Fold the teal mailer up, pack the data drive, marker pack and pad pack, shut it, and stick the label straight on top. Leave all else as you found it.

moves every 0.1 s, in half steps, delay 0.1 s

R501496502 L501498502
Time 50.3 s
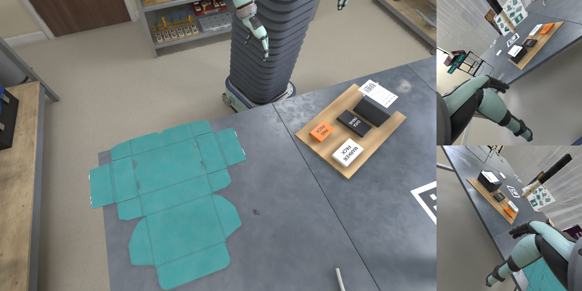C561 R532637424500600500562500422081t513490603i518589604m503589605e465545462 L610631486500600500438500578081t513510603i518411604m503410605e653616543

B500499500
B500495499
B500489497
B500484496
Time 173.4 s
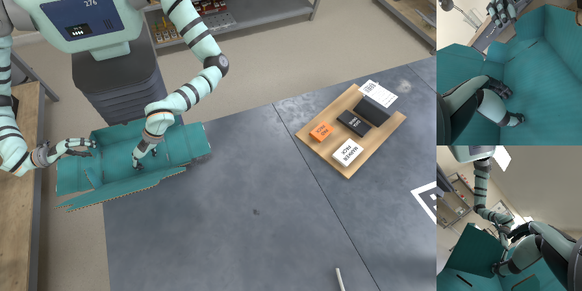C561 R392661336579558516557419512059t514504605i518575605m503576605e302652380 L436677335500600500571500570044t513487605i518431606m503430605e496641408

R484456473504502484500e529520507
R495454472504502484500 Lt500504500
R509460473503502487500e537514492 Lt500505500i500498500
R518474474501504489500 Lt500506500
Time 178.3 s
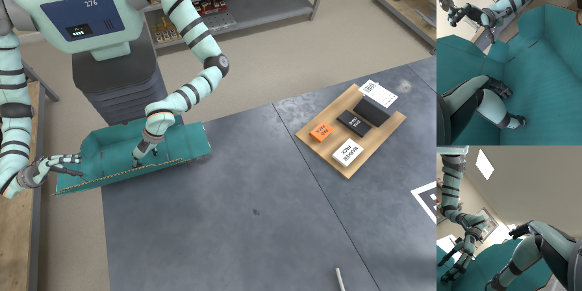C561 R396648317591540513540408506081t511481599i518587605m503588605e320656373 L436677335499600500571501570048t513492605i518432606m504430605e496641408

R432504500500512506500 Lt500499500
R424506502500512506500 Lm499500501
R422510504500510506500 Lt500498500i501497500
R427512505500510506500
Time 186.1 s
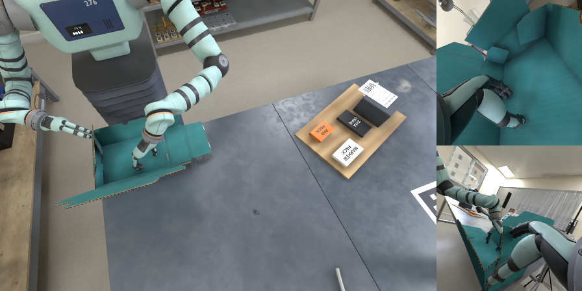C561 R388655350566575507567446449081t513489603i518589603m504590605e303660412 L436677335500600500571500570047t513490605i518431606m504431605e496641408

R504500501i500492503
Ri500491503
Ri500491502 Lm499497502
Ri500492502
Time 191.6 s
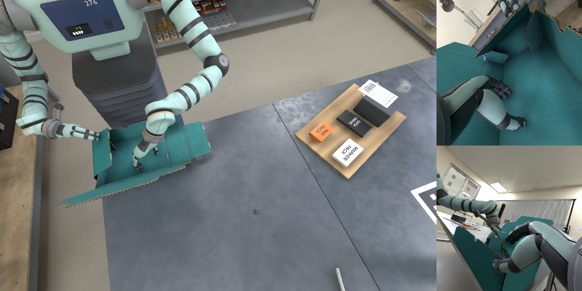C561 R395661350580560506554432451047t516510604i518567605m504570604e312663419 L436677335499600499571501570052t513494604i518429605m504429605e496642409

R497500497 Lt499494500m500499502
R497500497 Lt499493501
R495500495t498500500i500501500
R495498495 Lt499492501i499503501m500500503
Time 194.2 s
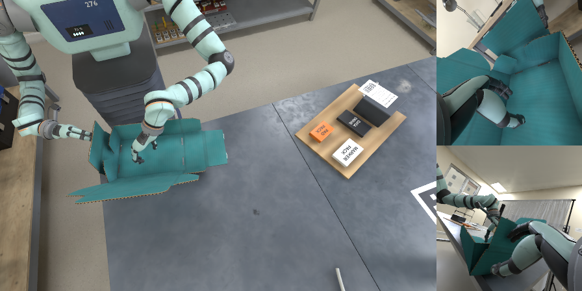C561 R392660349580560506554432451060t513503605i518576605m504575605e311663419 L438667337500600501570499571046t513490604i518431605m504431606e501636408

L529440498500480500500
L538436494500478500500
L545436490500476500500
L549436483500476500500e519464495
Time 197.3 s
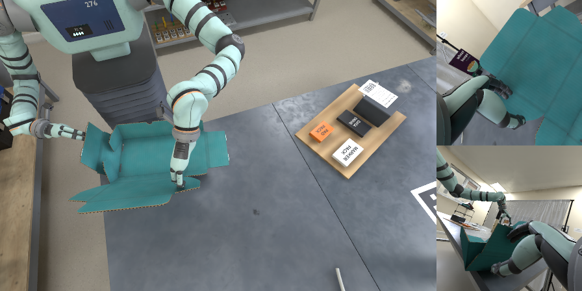C561 R386658348580560506555432451054t513505605i517572605m504573605e307661419 L475642310499600499518501598047t513491604i518431605m504431605e507617398

R485470498498498509500i500497500m500499500 L529498509495510503500
R499466498496496516500t500511499i500492500m500496499 L531498508494512502500
R508460498496496518500t500502500i500498500m500499500 L529498507494512502500
R509454495497496519500t500499500i500502500e475484438 L529498509495512503500e504512515
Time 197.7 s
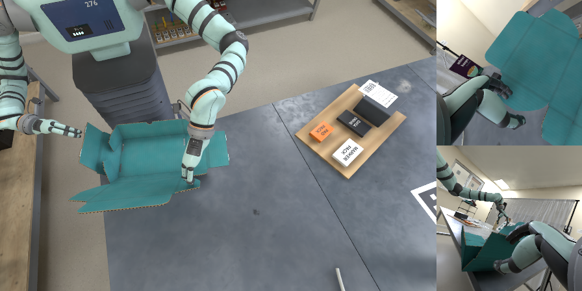C561 R384651347574567506561436453042t513513604i517566605m504569605e300658414 L482642311497600495526505596047t513491604i518431605m504431605e510618403

R511450493496496522500 L529498509493514504500
R514450492496494522500 L527500509492514502500
R518452489496494522500 L525500510494514502500
R519454487496496522500 L524500512494514502500
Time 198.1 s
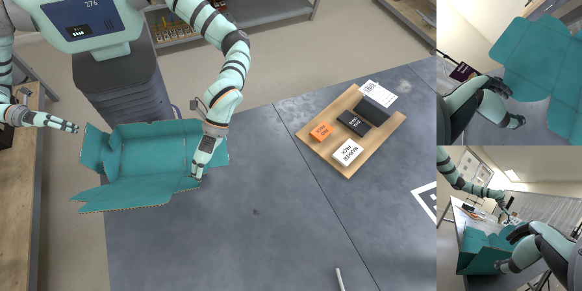C561 R386642345562578507573446457047t513510604i517569605m504569605e294652398 L488642313493599491536511593047t513491604i518431605m504431605e512620407

R521462486496496524500 L520500513493514504500
R524470487496494524500 L518504512493514504500
R528482488496494524500e523464415 L520516511492514502500
R534492487496494524500 L518526514492516502500
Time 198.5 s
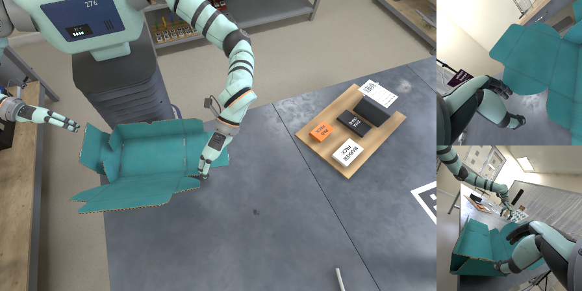C561 R391635342546589506583460462047t513510604i517569605m504569605e293643376 L493644315490599486546517587047t513491604i518431605m504431605e513621410

R543498490494496524500 L516536514493516504500
R554502494494496524500 L513544511493514504500
R563504495496494524500 L510546508492514502500
R566504499496494524500e581478433 L508546506492514502500
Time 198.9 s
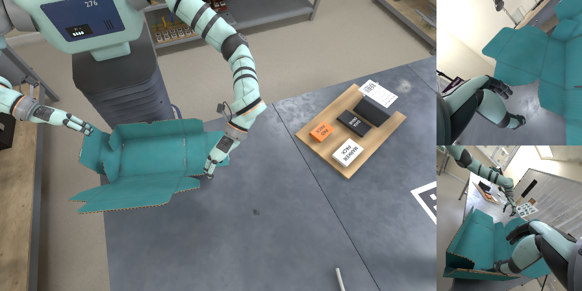C561 R401636339527596504591476466047t513510604i517569605m504569605e303636358 L496653317486597482555523580047t513491604i518431605m504431605e512627413

R563506502496496522500 L502542506494510502500
R559508503495496520500 L497538505498506501500
R553510504496496516500 L494536502
R547512504497496511500 L492536500
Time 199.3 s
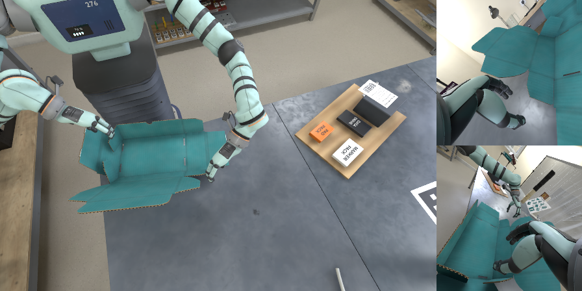C561 R415639339510599502595491470047t513510604i517569605m504569605e320630345 L497663317483596480561526575047t513491604i518431605m504431605e509632414

R541516506498498509500 L490532501
R539522506500498506500 L488524501
R537526507499498504500 L484518502
R535528507497500505500 L480512501
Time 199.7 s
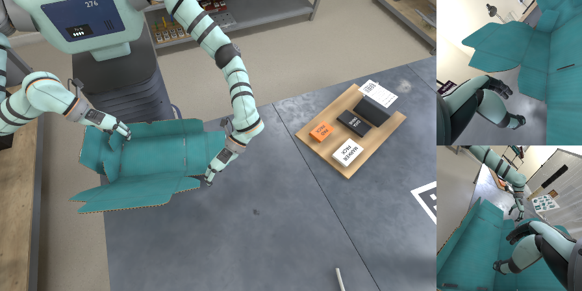C561 R423643340504600501596497472047t513510604i517569605m504569605e332629342 L495670317483597480560526575047t513491604i518431605m504431605e506635413

R535532507497500505500e540520510 L473506501
R531530506499498504500 L469502502
R516516504 L478500504
R503502503 L490496503
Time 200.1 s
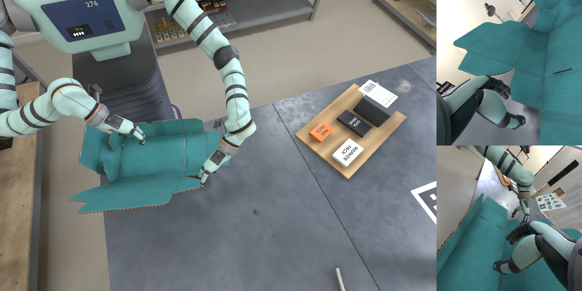C561 R432651341499600501596501473047t513510604i517569605m504569605e340633344 L489672317483597480560526575047t513491604i518431605m504431605e504637414

R499498502
hold
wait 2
R496496501
R494496502
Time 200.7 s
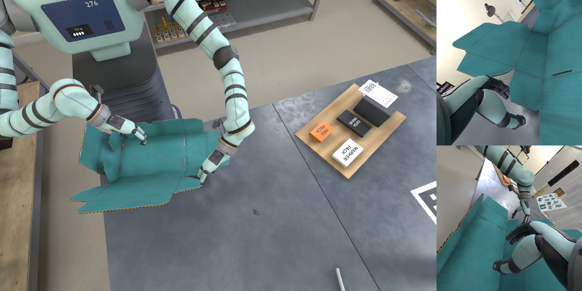C561 R432651341500600500596501473047t513510604i517569605m504569605e341633344 L489672317483597480560526575047t513491604i518431605m504431605e504638414

hold
hold
hold
L498498509500498500500
L498498515500496500500
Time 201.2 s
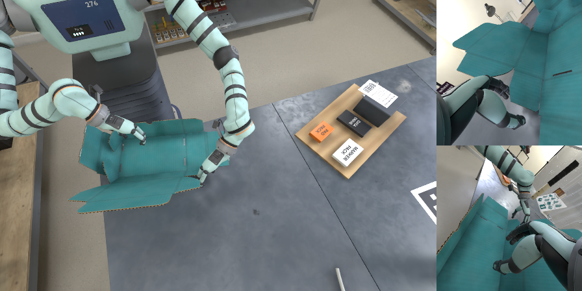C561 R432651341500600500596500473047t513510604i517569605m504569605e340633344 L489672317483597480560526575047t513491604i518431605m504431605e504638414

L497496519500494500500
L497496521500494500500
L499498521500494500500
L499498521500494500500
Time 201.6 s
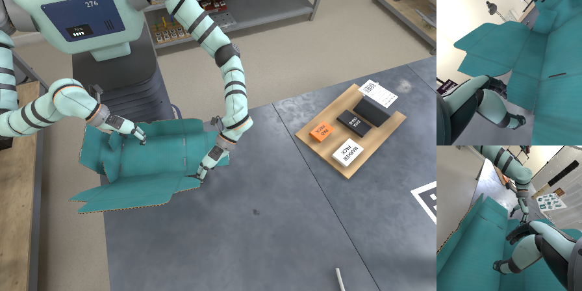C561 R432651341500600500596500473047t513510604i517569605m504569605e340633344 L489672321484597479557526578047t513491604i518430605m504431605e506639419

L498498523500494500500
L496498524500494500500i500501500
L497498526500494500500
L497496526500494500500
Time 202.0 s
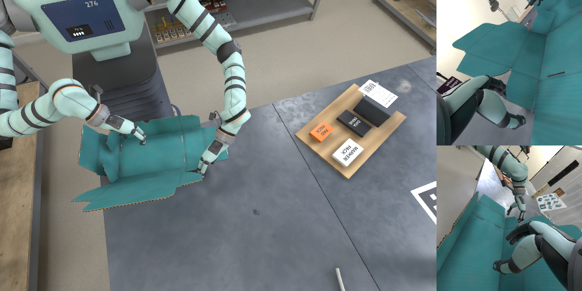C561 R432651341500600500596500473047t513510604i517569605m504569605e340633344 L489673326485597479553526581047t513491604i518430605m504431605e507640425

L498496523500494500500
L497498521500496500500
L497498519500496500500
L497498519500494500500
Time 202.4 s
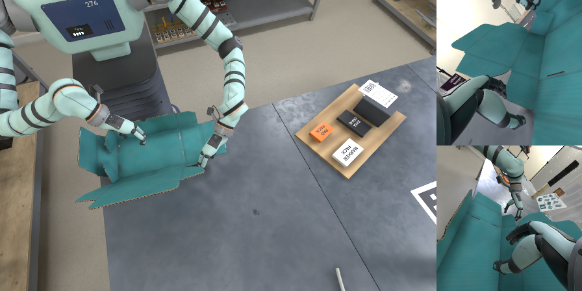C561 R432651341500600500596500473047t513510604i517569605m504569605e340633344 L489672330486597478550526583047t513491604i518431605m504431605e509641431

L496496518500494500500
L498496515500496500500
L499498511
hold
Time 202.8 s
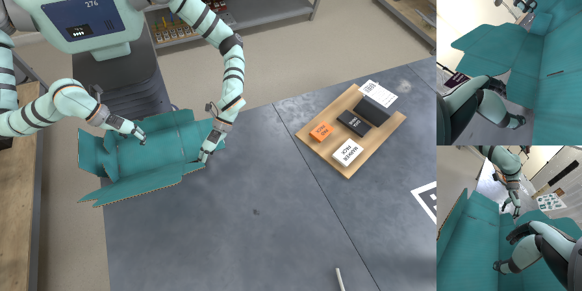C561 R432651341500600500596500473047t513510604i517569605m504569605e340633344 L488673334487597477546526585047t513491604i518431605m504431605e509641435

hold
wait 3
L496496501
hold
hold
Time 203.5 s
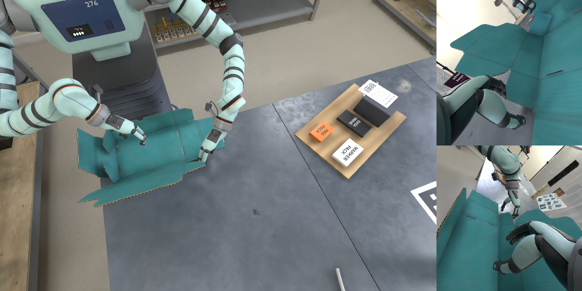C561 R432651341500600500596501473047t513510604i517569605m504569605e340633344 L488673335487597477546526585047t513491604i518431605m504431605e509641436

hold
R495510503500498500500 L497496503
R491524506500496500500 L498494507500498500500
R490530509500496500500 L498494507
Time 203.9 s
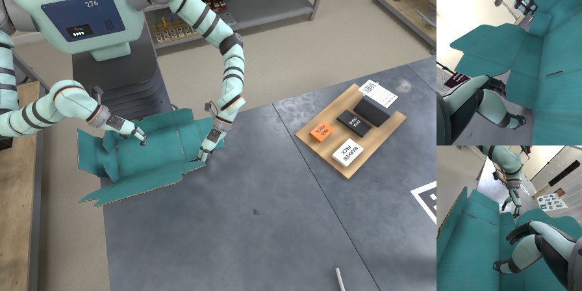C561 R431653341499600500597501474047t513510604i517569605m504569605e340634344 L488673335487597477546526585047t513491604i518431605m504431605e509641436

R489532507498496501500 L496496507
R489536507498494499500 L496496509500498500500
R490538509499494498500 L496496509
R490536509500494500500 L496496507
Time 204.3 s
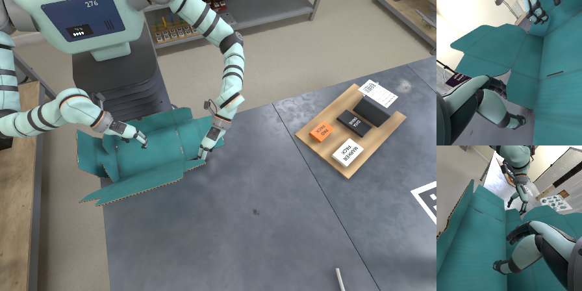C561 R429661343500600500598500478047t513510604i517569605m504569605e337638348 L488672336487597477545526586047t513491604i518431605m504431605e510641438

R489532507500494500500 L496496507
R491530506500496500500 L498496507500498500500
R493526506500496500500 L498496507
R495514505
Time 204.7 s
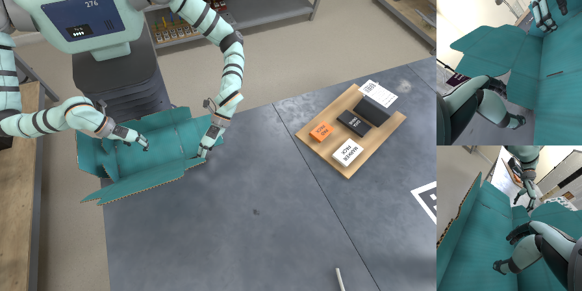C561 R428668344500600500598500481047t513510604i517569605m504569605e334642351 L487672338488597477544526586047t513491604i518431605m504431605e510641439

hold
hold
R498504501e502508508
R498514501
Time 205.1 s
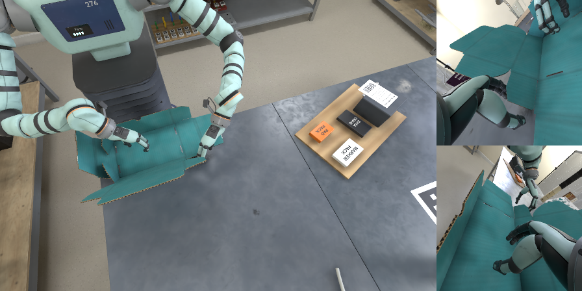C561 R427671344500600500598500483047t513510604i517569605m504569605e333643352 L487672338488597477544526586047t513491604i518431605m504431605e510641439

R496518501
R496518501
R498518501
R498516501500498500500
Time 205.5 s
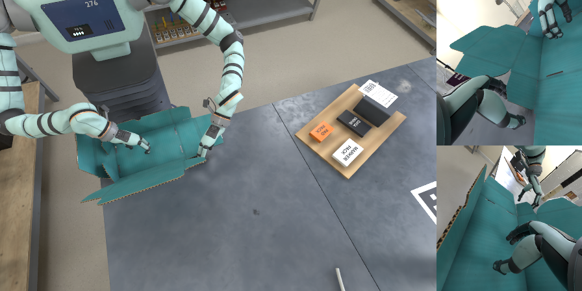C561 R427675344500600500598500482047t513510604i517569605m504569605e333645354 L487672338488597477544526586047t513491604i518431605m504431605e510641439

hold
hold
hold
R499500502
R499506502
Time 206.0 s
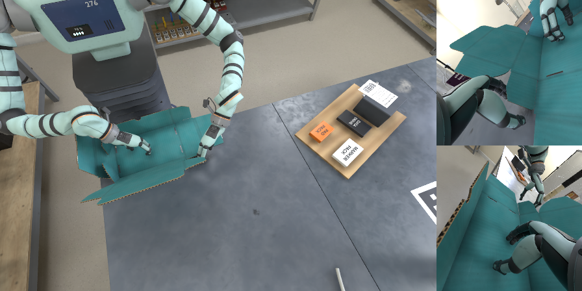C561 R427677344500600500599500483047t513510604i517569605m504569605e333646355 L487672338488597477544526586047t513491604i518431605m504431605e510641439

R498510501
R498512501
R498516501m499501500
hold
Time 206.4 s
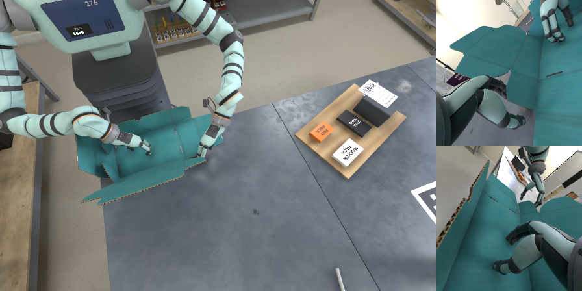C561 R427678344500600500599500483047t513509604i517569605m504568605e333646356 L487672338488597477544526586047t513491604i518431605m504431605e510641439

hold
Ri501500501m500502501
hold
hold
R496518501 L498498507499498498500
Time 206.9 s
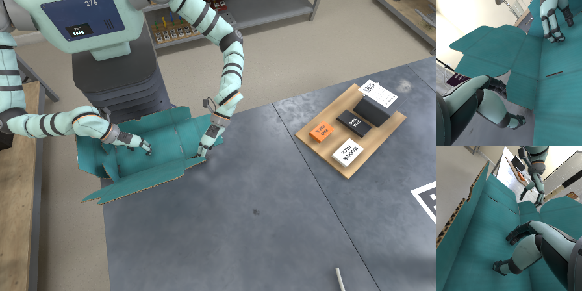C561 R427678344500600500599500483047t513509604i517569605m503568605e333646356 L487672338488597477544526586047t513491604i518431605m504431605e510641439

Rt500501501 L496496516
Rm500503501 L495496520500498500500
R496516501i501501500 L493498521500498500500
Rt500501500 L491496519
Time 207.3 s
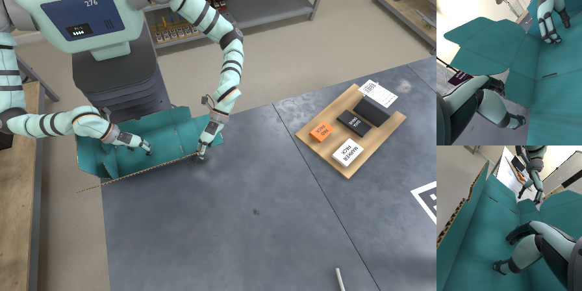C561 R427678344500600500599500483047t513509605i517569606m504569605e333646356 L486672342489597477542526587047t513491604i518431605m504431605e510641442

L490494517
L488494518500502500500
L486492518500504500500
Rt499501500m499503501 L484492519500504500500
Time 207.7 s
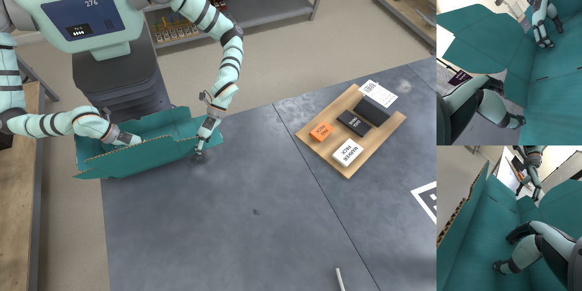C561 R427678344500600500599500483047t513509604i518569605m504569605e333646355 L484671346489597477543526586047t513491604i518431605m504431605e510641446

L482492517500506500500
L479490514500506500500
L476492511500504500500
L473492507500506500500i500499500
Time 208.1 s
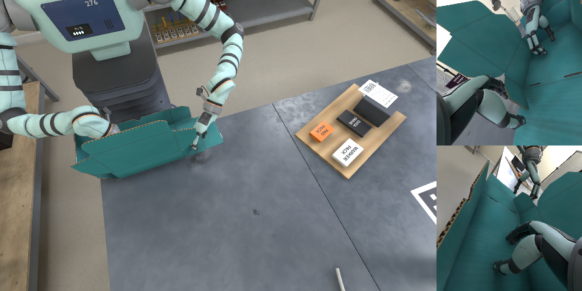C561 R427678344500600500599500483047t513509604i518569605m503569605e333646356 L480670349488597477546526585047t513491604i518432605m504431605e511640449

L472492505500506500500
L472494503500506500500e493508496
L473494501
L473494499500504500500i501498500
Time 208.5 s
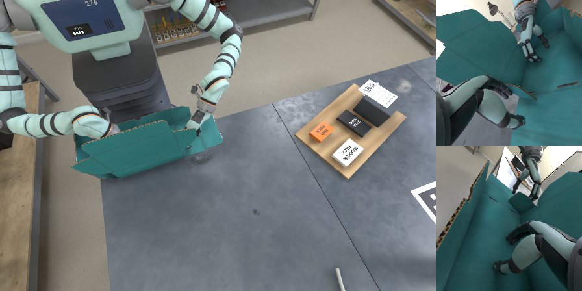C561 R427678344500600500599500483047t513509604i518569605m503569605e333646356 L475669350487597477549526583047t513491604i517432605m504431605e510641449

L474496497500506500500
Rt500502501m500504502 L476498494500506500500
L475498492500504500500
L477498492500504500500
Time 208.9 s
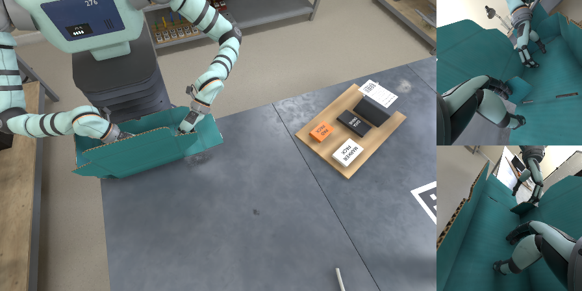C561 R427678344500600500599500483047t513509605i518569605m503569605e333646356 L469669350486597478552526581047t513491604i518430605m503432605e509643446

Rm500504501 L479498491500504500500i500501500
L480498489500504500500
L482500488500504500500
Rt500501500i499499500 L483502490500504500500m500498501
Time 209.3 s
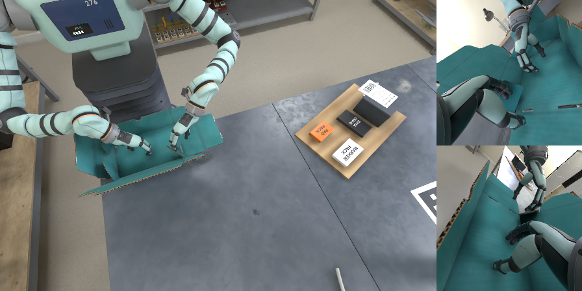C561 R427677344500600500599500483047t513510605i518570605m503569605e333646355 L465669347485596478554526580047t513491604i518431605m503432605e508644443

L485500490500504500500
L490500494
Lm500499500
hold
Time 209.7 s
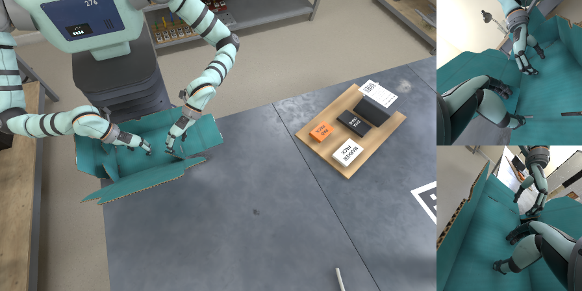C561 R427677344500600500599500483047t513510605i518570605m503569605e333646355 L462669346485596478556526579047t513491604i518431605m503430606e507645440

Rt500501499 L499498498
L501498502
L510496514
Rt500501500m501505501 L520494528500498500500
L524496537499496502500e508496545
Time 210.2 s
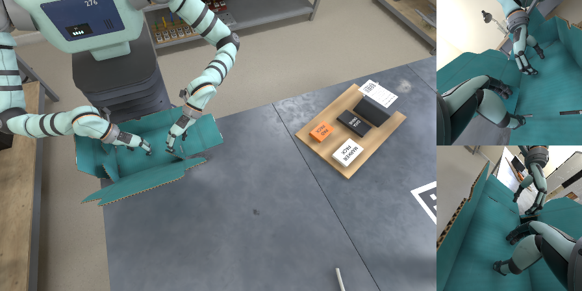C561 R427678344501600500599499483047t513509604i518569605m503569605e333646356 L463669347485596478556527579048t513491604i518431605m503430606e507644442

L525498539m500500499
L525498539499498502500
Rt500501501i499498500m500504502 L525496539499498502500m500501500
L530498542497498503500
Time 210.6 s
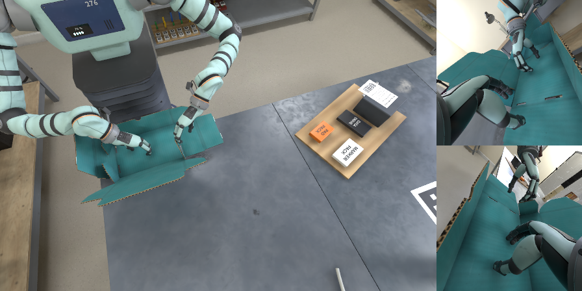C561 R427678344501600500599499483047t513509604i518570605m504569605e333646356 L469669356484596477554529579047t513491604i518431605m503430605e509642452

L535500544497498503500
R498518501 L538500548497496503500e497482565
Ri500499500 L538500550495496503500
L534500551495498503500
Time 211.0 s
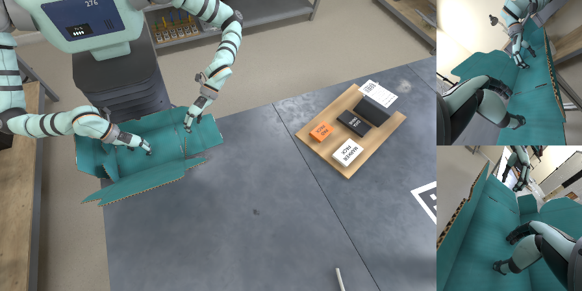C561 R427678344500600500599500483047t513509605i517568605m503569605e333646356 L476668366482595473551532580047t513491604i518431605m503431605e510638466

L530500548495498503500
R496518499 L521500548495496503500
Ri501500500 L512500551494496502500
Rm500505501 L499502556494496502500
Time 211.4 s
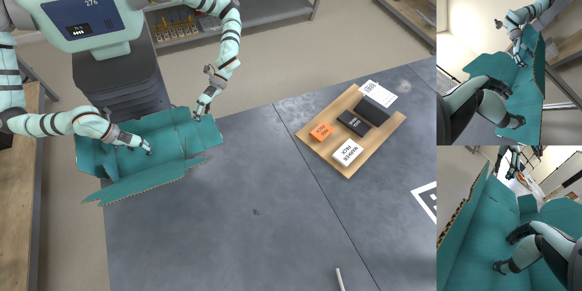C561 R427678344500600500599500483047t513509605i517568605m503569605e333646356 L483669377480593469548537579047t513491604i518431605m503431605e507633480

Rt500502500 L487506559495496503500
Ri501501500 L477506554497496503500
L471506545499496502500
L463508539499496502500
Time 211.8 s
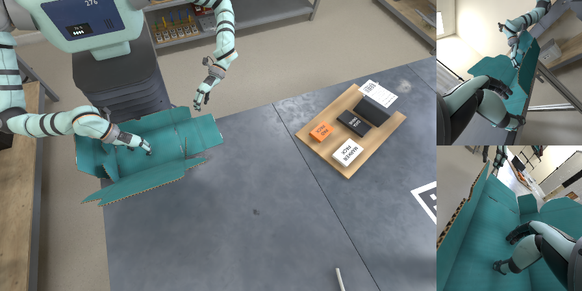C561 R427678344500600500599500483047t513510604i518569605m504569605e333646356 L481670390480591464545542579047t513491604i518431605m503431605e499631494

L457508534499498502500e450506538
L463508523498498501500
L465506509500498500500
Rm500504502 L463506493502498499500
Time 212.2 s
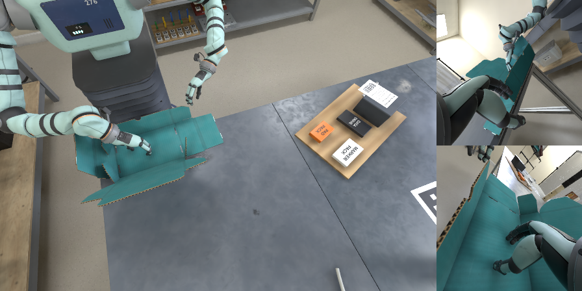C561 R427678344500600500599500483047t513510604i518569605m504570605e333646356 L473672397480590462542543580047t513491604i518431605m503431605e488632502

Ri500500501 L464506483
L477502485502500499500
hold
Rt500501501
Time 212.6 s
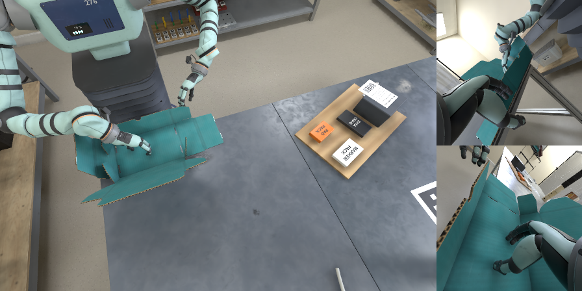C561 R427678344500600500599500483047t513510604i518569606m504569605e333646356 L466673395481591462542542580047t513491604i518431605m503431605e486636501

hold
Ri499500499
L499498498
L498498492
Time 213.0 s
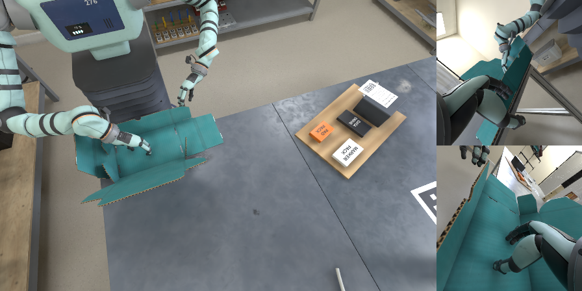C561 R427677344500600500599500483046t513510605i518569606m504569606e333646356 L466673395481591463542542580047t513491604i518431605m503431605e486636501

Rt500500499i500501500 L494498485
Rm500504501 L497496480501502502500
L503496481501506502500
L507498481500506500500
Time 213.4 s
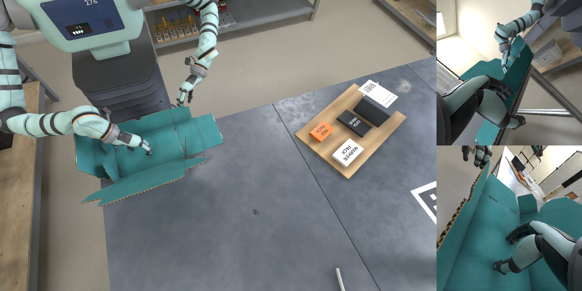C561 R427678344500600499599500483047t513510604i517569605m504569605e333646356 L465673393480591463542542580047t513491604i518431605m503431605e487638498

L511500480500506500500
Ri501500500 L511500480500508500500
L511498478502508499500
Rt500500501m499504501 L508498475502508499500m500499500
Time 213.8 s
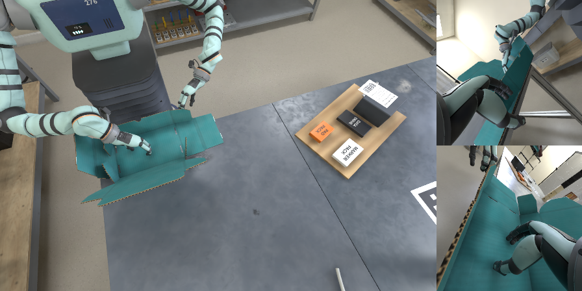C561 R427678344500600499599499483047t513509604i517569605m504569605e333646356 L467673389477590464546543578047t513491604i518431605m504431605e493638493

L505496474502510499500
L503496472502510499500
L501496473501508498500
L498496471503510497500
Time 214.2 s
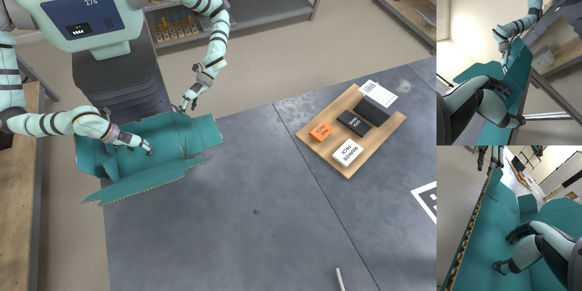C561 R427678344500600499599500483047t512509604i518569605m503569605e333646356 L469673383475591467552542575047t513491604i518431605m504432605e499639485

Rm500504502 L494494471503512497500
L493494473503514497500m499498500
Ri500500501 L493492473503514497500
L491492475503514497500
